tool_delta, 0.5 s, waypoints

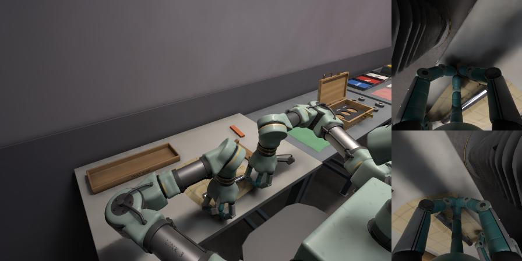R 235 584 542, 0 100 0, -51 0 -86, 0, tips 0 -9 144, 4 2 142, -7 4 144. L 91 607 437, -2 100 -2, -99 -2 -16, 9, tips 0 14 142, 10 -5 140, -11 -6 140. Base. Camera 618, 1 55 83, 100 -2 0

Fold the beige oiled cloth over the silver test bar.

R500500500t500506497i495497497m508494495 L501500500500500500493t500496501i497501502m503502502 B500500500
